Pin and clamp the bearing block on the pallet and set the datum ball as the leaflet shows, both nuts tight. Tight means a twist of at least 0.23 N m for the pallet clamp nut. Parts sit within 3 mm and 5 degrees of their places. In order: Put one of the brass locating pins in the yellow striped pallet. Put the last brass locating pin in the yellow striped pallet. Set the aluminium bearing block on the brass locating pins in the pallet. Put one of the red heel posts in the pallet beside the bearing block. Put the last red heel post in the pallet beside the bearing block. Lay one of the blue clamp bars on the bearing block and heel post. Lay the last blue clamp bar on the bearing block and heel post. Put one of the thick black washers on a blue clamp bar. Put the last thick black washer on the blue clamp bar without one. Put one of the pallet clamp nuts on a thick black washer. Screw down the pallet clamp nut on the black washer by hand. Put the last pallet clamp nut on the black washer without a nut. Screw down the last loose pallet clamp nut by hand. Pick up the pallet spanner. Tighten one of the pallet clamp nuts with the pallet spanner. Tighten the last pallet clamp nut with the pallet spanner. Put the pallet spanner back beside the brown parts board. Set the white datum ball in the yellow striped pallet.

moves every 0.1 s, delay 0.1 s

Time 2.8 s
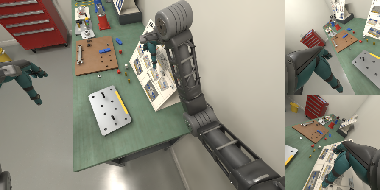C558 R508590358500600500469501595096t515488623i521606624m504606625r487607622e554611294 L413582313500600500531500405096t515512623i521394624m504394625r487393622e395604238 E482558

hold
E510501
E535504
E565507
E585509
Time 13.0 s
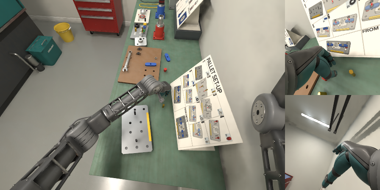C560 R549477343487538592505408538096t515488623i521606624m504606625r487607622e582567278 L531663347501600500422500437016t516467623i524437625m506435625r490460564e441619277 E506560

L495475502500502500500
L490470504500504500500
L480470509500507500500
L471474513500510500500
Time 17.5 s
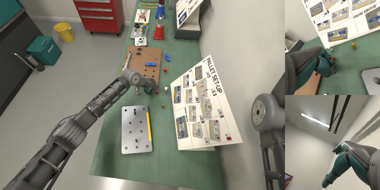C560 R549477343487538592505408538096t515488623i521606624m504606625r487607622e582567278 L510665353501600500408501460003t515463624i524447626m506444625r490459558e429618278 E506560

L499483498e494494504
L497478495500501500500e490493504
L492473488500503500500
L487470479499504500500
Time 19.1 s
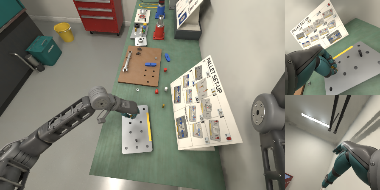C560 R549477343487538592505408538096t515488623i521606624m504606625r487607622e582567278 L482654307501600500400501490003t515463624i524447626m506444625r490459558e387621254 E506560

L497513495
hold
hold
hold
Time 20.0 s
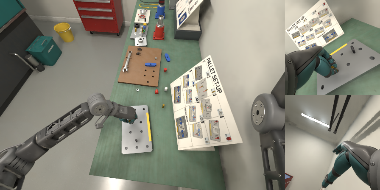C560 R549477343487538592505408538096t515488623i521606624m504606625r487607622e582567278 L481659305505600498401505491003t515463624i524447626m506444625r490459558e385622251 E506560

L500506499
L501505500
L500505500
L500505500
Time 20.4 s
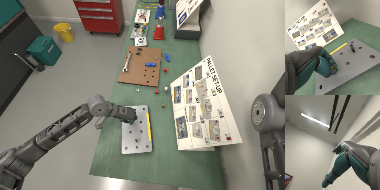C560 R549477343487538592505408538096t515488623i521606624m504606625r487607622e582567278 L481661305505600498401505491003t515463624i524447626m506444625r490459558e386622250 E506560

L500505500
L500505500
hold
hold
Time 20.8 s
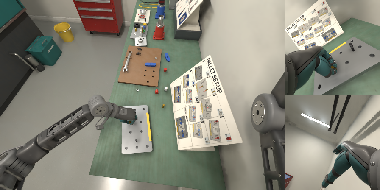C560 R549477343487538592505408538096t515488623i521606624m504606625r487607622e582567278 L481664305505600498401505491003t515463624i524447626m506444625r490459558e386623250 E506560

hold
Lt500497499i499502499m500503499
Lt499500500i500501500m500501500
Lt500502500i500498500m500498500
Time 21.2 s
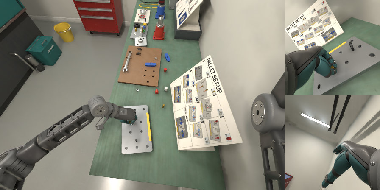C560 R549477343487538592505408538096t515488623i521606624m504606625r487607622e582567278 L481664305505600498401505491003t515464624i524447626m506444626r490459558e386623250 E506560

Lt500504500i500496500m500495500
Lt500510500i501487500m500490499r500501502
Lt500508500i501485500m500491500r500501505
Lt500504500i499491499m500495500r500501506
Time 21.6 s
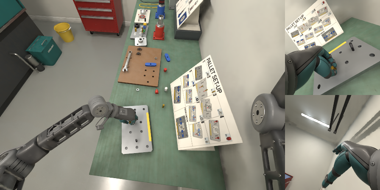C560 R549477343487538592505408538096t515488623i521606624m504606625r487607622e582567278 L481664305505600498401505491018t515471624i525439626m506436625r490459559e386623250 E506560

Lm500499500r500500505
L500498500i499501500r500500503
L500493500r500500502
L501488501
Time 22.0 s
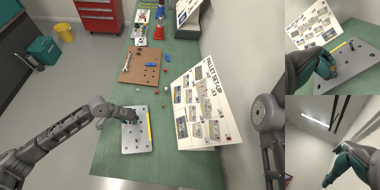C560 R549477343487538592505408538096t515488623i521606624m504606625r487607622e582567278 L481663305505600498401505491025t515473624i523433625m506433625r490460565e385622250 E506560

L501484501
L505481503499501500500
L511477506
L521475513500502500500t500498500i500502500m500501500
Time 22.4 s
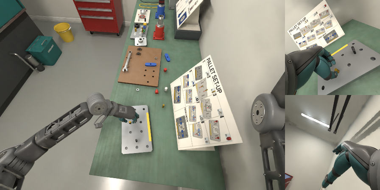C560 R549477343487538592505408538096t515488623i521606624m504606625r487607622e582567278 L482656306505600498400505492024t515473624i523434626m506433625r490460566e387621254 E506560

L531476518501503501500t500494499i500504499m500503499r500500498
L538481522501504501500t500499500i500501500m500501500r500500501
L542487524501505501500t500495499i500503499m500503499r500500499
L543493525501505501500t500501500i500501500m500500501r500500501
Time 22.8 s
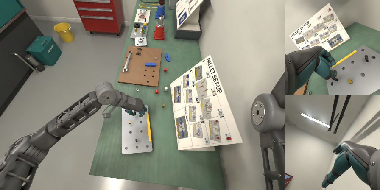C560 R549477343487537592505408538096t515488623i521606624m504606625r487607622e582567278 L496647313504600498400504497019t515470624i524436625m506435625r490460565e402621267 E506560

L543497526501505502500t500496499i500502499m500502499r500500498
L543500526501505502500t500503501i500498501m500500501r500500501
L543501525501504501500
L540503523501504500500t500503501
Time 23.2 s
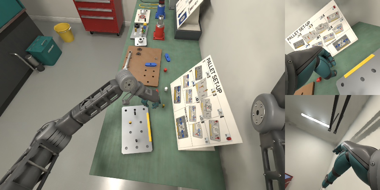C560 R549477343487538592505408538096t515488623i521606624m504606625r487607622e582567278 L514646324501600498400501504017t515469624i524437625m506436625r490460565e422618277 E506560

L535504521501504500500
L530505518501503501500
L525504514501502501500
L516503509501502500500
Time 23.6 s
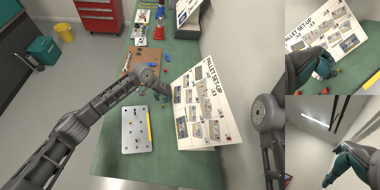C560 R549477343487537592505408538096t515488623i521606624m504606625r487607622e582567278 L528648333500600499400500509020t515471624i524436626m506436626r490460566e438612282 E506560

L507501504
L501501501501500500500
hold
hold
